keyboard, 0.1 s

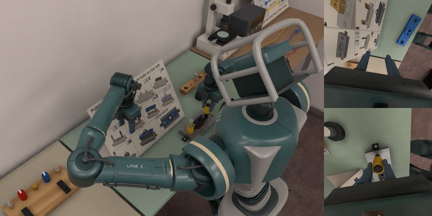R 217 976 973, 0 100 -1, 74 -1 -67, 30. L -121 834 730, 0 100 1, 74 1 -67, 44. Base. Camera 1066, 1 71 70, 100 -1 0

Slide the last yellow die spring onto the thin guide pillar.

R> a1 f9 x30
